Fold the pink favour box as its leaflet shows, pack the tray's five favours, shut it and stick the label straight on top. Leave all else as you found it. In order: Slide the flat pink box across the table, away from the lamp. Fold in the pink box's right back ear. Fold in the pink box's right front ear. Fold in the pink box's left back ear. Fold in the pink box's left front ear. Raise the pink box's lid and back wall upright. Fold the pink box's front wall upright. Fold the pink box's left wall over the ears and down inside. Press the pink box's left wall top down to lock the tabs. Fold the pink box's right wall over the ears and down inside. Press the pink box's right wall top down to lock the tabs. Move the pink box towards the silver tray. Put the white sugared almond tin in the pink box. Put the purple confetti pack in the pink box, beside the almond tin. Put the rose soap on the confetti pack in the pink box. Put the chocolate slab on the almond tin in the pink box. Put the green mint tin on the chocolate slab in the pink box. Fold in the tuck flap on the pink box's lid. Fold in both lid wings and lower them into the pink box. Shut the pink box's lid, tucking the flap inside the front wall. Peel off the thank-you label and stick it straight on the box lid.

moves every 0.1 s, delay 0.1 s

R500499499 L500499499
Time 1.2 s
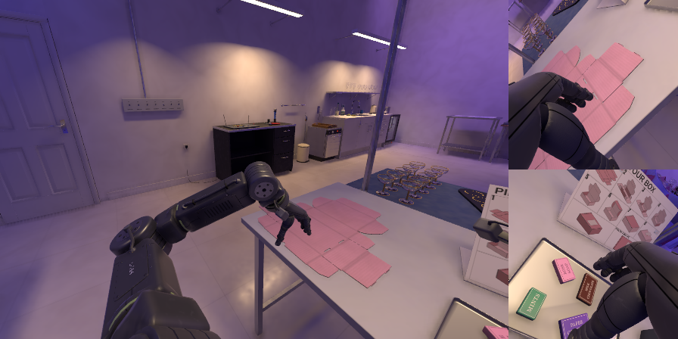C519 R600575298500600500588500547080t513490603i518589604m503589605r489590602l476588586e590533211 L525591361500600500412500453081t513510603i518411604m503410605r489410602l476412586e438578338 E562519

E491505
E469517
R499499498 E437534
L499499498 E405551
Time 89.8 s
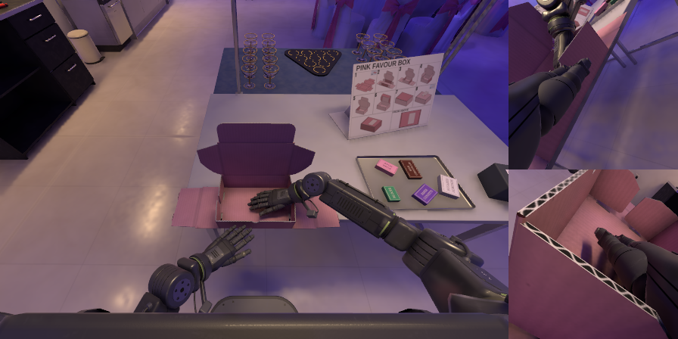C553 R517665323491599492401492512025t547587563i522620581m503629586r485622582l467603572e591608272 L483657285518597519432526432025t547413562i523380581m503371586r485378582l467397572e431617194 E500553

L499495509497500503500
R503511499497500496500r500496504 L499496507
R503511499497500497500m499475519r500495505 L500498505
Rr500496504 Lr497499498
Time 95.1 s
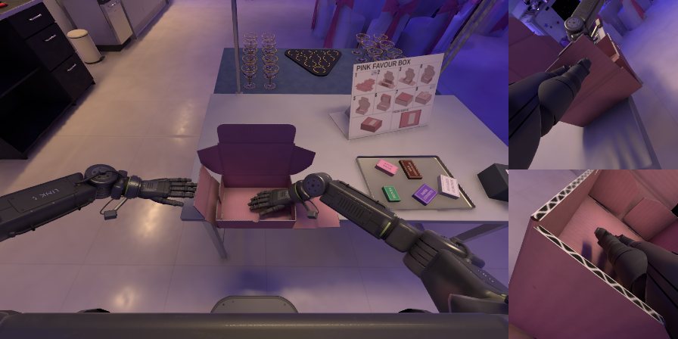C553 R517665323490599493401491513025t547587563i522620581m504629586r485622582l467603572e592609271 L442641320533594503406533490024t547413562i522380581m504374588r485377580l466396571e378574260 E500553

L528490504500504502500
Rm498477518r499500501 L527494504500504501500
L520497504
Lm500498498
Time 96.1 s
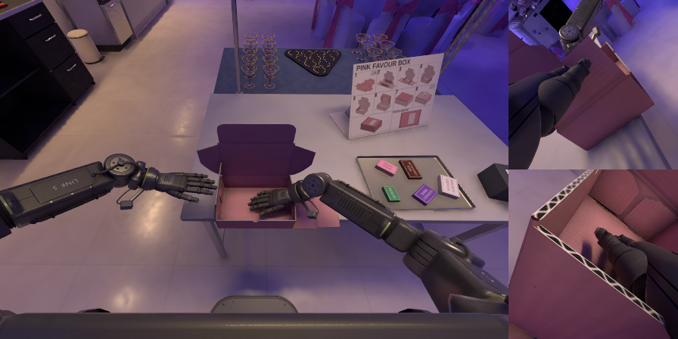C553 R517665323490599493401491513025t547587563i522620581m504629586r485622582l467603572e591609271 L451638322532595501405532494025t547413562i522380582m504371585r485377580l466396571e380575265 E500553

Rr500499501 L501500500
Lm499499499
Rr500500501 Lm500499499
hold
Rm498478517
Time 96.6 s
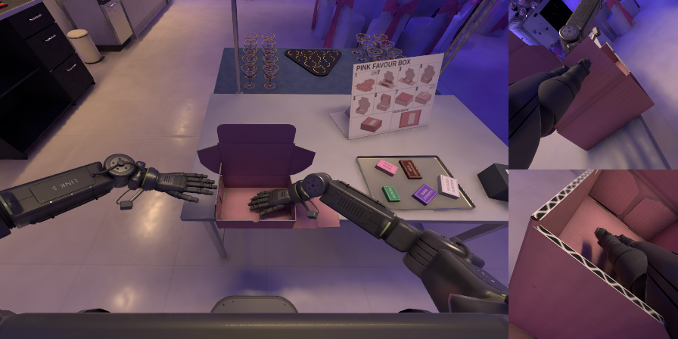C553 R517665323490599493401491513025t547587563i522620581m504629586r485622581l467603572e591609271 L451638322532595501405532494026t547413562i522380582m503369583r485377580l466396571e380575265 E500553

Rr501499501
hold
Lt503501501i500501501m501501501
Lt516516510i498508509m500504505r500501501l501500500
Lt518540526i497517516m500515514r501508509l502502503
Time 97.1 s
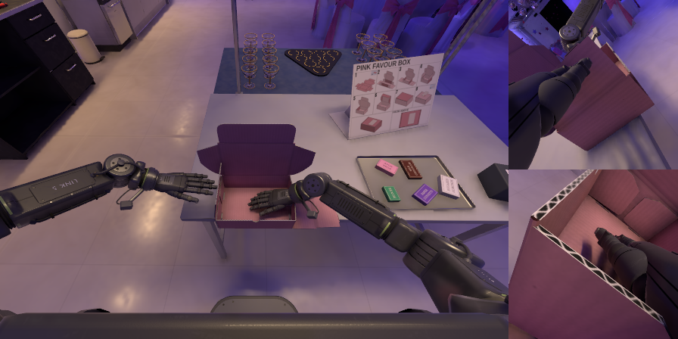C553 R517665323490599493401491513025t547587563i522620581m504629585r485622581l467603572e591609271 L451638322532595501405532494028t552416564i522382584m503370585r485377581l466396571e380575265 E500553

Rr500499501 Lt500564537i496525518m500530518r503518515l505506507
Lt463576533i497523514m500534516r504526518l507511511
Lt454561518i498515507m500521507r503524513l508513511
Li499507503m500513503r502515506
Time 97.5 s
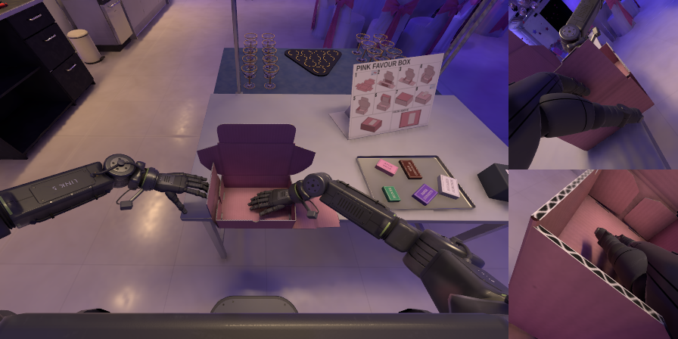C553 R517665323490599493401491513025t547587563i522620581m504629585r485622581l467603572e591609271 L451638322532595501405532494068t542485604i518406602m503402604r489399598l472404580e380575265 E500553

Rm497478518 Lt483517497r501509503
Lt494507498m500505501r500503501l501502502
Lt494503499m500502500
Rr500498502
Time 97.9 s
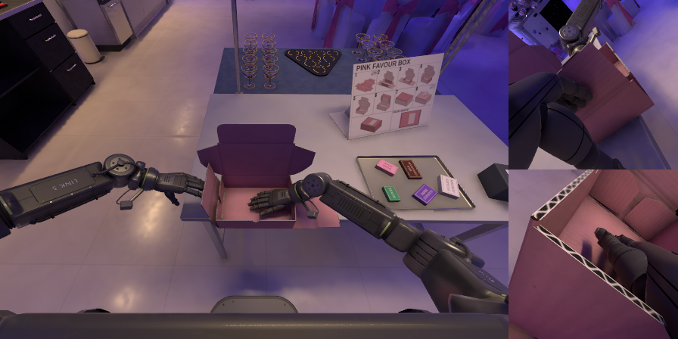C553 R517665323491599493401492512025t547587563i522620581m504629585r485622581l467603572e591609271 L451638322532595501405532494081t516510603i517411604m503412606r489411603l476412586e380575265 E500553

hold
Lt499500500m500499500
Rm498477518
Lm500498499
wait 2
Lm500498500
Rr501498502 Lm500498500
Lm500498500
hold
Rm497477518r500498503
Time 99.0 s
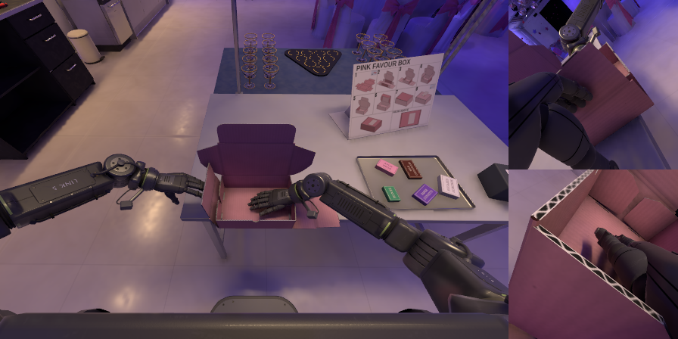C553 R517665323490599493401491512025t547587563i522620581m504629586r485621582l467603572e591609271 L451638322532595501405532494081t513510603i517411604m503410605r489410603l476413586e380575265 E500553

hold
hold
Rr500498502
Rr500499501
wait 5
Rm498478517
hold
hold
hold
L508492501500500496500t500492501i500508501m500505500r500504500l500504502
L515485501500501491500
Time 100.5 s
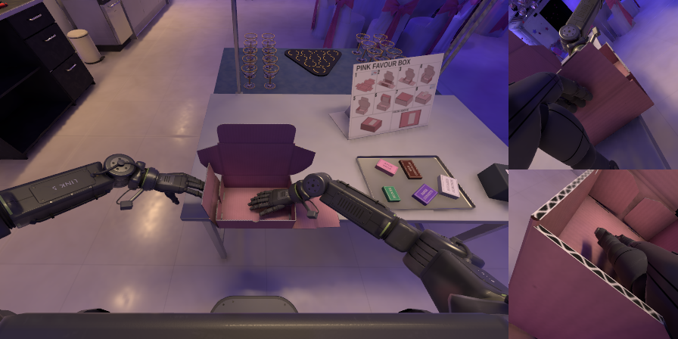C553 R517665323490599493401491512025t547587563i522620581m504629586r485622582l467603572e591609271 L451638322532595501405532494081t513510603i517411604m503410605r489410603l476413586e380575265 E500553

L520480501501501488500m500505500r500504499l500504502
L522481501501501488500m500501500r500504499
L524487501500501490500m500503500r500504500
L526495502m500503500
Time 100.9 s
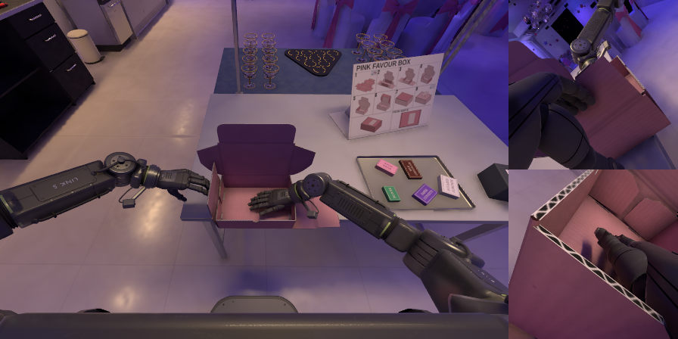C553 R517665323490599493401491512025t547587563i522620581m504629586r485622582l467603572e591609271 L457632322543590502410543496072t513502604i517419605m503417605r489417602l477420590e381576265 E500553

L526503502m500503500
L525508502500500498500m500501500
L523512502
L521515502i500499500m500499500
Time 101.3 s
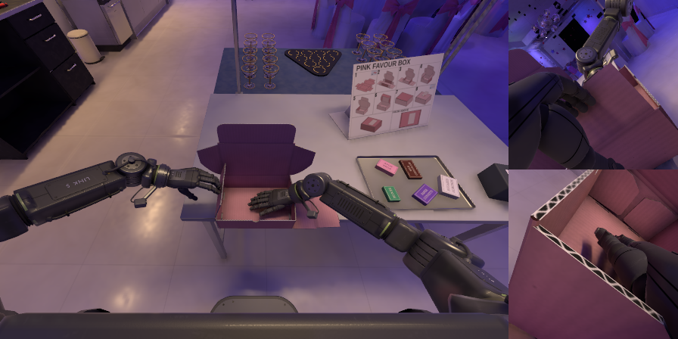C553 R517665323490599493401491512025t547587563i522620581m504629586r485622582l467603572e591609271 L465633322547588501412547496070t513503604i518420605m503420605r489419602l477420590e384580269 E500553

L519518501
L517520500
L514522500500500502500
Rr500498501 L512524499500500503500
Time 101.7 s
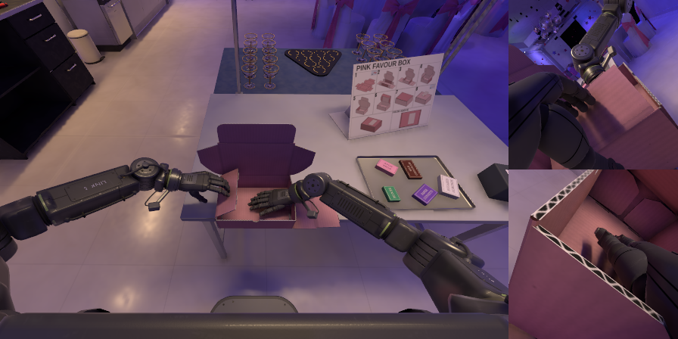C553 R517665323490599493401491512025t547587563i522620581m504629586r485622582l467603572e591609271 L471638322548588501412548496071t513503604i518419605m504419605r489419602l477420590e387584271 E500553

L510524500500500507500
L509521500500500511500
Rm497478518r500499501 L506514501
Rr500500501 L503507501500500506500
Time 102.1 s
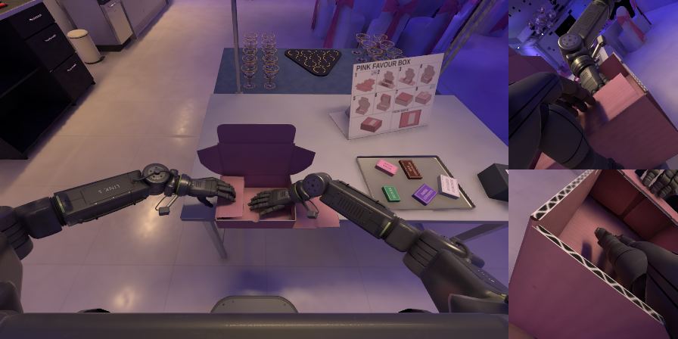C553 R517665323490599493401491512025t547587563i522620581m504629586r485621581l467603572e591609271 L474645322541591501409541496071t513503604i518419605m503419605r489419602l477420590e390585274 E500553

hold
hold
Rm498478518r500498502
hold
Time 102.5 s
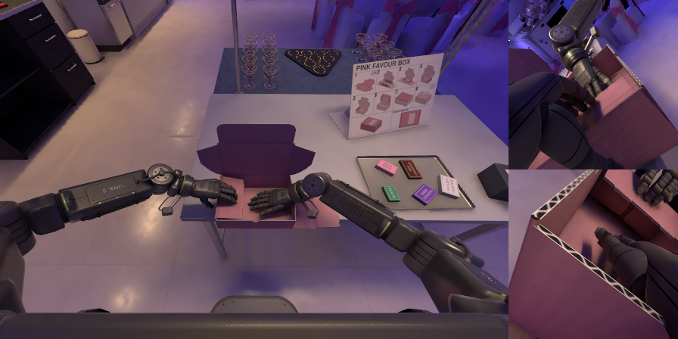C553 R517665323491599493401492512025t547587563i522620581m503629585r485622581l467603572e591609271 L474646322538592501408538496071t513503604i518419605m503419605r489419602l477420590e390585275 E500553

Rr500498502 L501502501499500504500t500494500i500501500r500504500l500505502
L502505502499500511500
Rr500498503 L503507502499500517500t500494500r500504500l500505502
Rm498477518 L504508503499500520500t500494500r500504500l500505501
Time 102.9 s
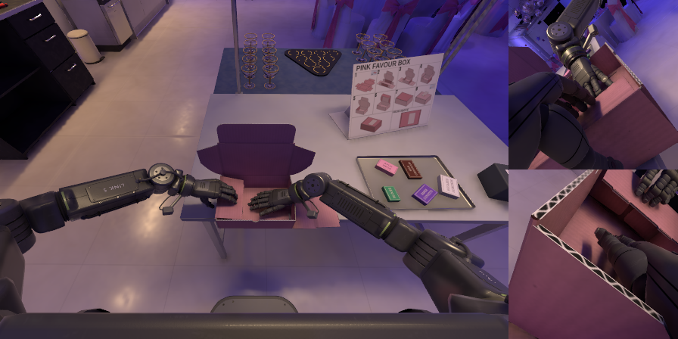C553 R517665323491599493401491512025t547587563i522620581m504629585r485622582l467603572e591609271 L474647322532595501405532496066t513498604i518419605m503419605r490422602l477424591e391582278 E500553

L503509502499501521500t500494500r500499500l500505500
Rr500498502 L503510502499501521500t500494500
R503511499497500496500 L502510503499501522500t500495500l500503499
Rr500499501 L502510503499500522500t499495500l500505500e522478529
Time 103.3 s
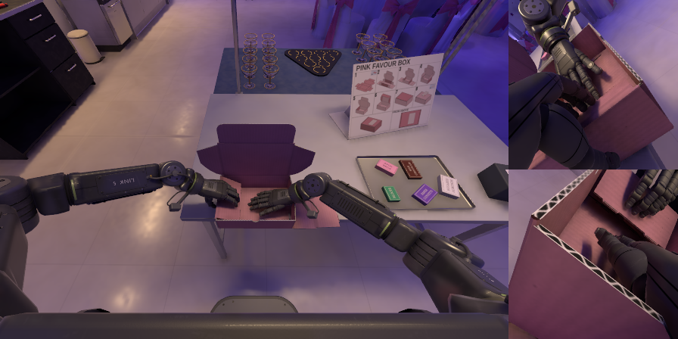C553 R517665323490599493401491512025t547587563i522620581m504629586r485622582l467603572e591609271 L474650323509600499401509496060t513491604i518419605m503419605r490421602l477430592e395575286 E500553

Rr500498502 L501509504500500521500t499496500l500505500
L500509503500500518500t500497500l500502500
L499507502t500497500l500499500
L497505501499500503500t500497500
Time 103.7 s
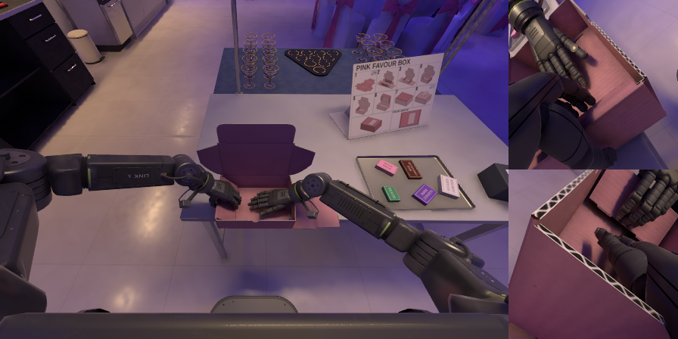C553 R517665323490599493401491512025t547587563i522620581m504629586r485622582l467603572e591609271 L474653323489599499401489497055t512487604i518419605m503419605r490421602l477434591e400570293 E500553

L496502501500500496500
L495500500500500492500t500498500
Rr500499502 L495499500500500490500t500498500
L496499501500500490500t500498500
